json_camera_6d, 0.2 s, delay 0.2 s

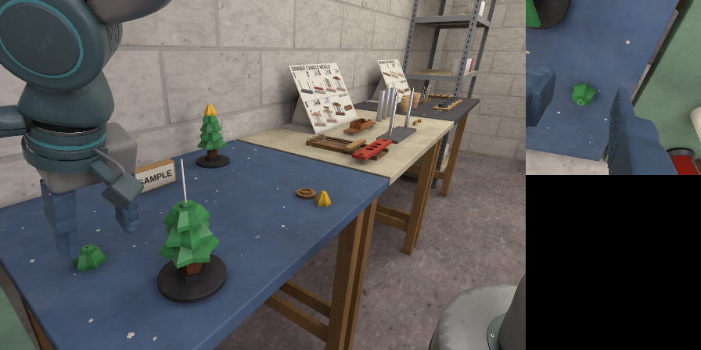R -228 81 366, -31 77 55, -65 25 -71, 56. Camera 1125, 1 -92 -38
{"arm": {"position": [-0.228, 0.081, 0.366], "rotation": [0.691, 0.582, -0.428, -0.654, 0.252, -0.713], "gripper": 0.056}}

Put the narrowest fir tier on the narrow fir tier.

{"arm": {"position": [-0.269, 0.094, 0.433], "rotation": [0.683, 0.588, -0.433, -0.658, 0.239, -0.714], "gripper": 0.056}}
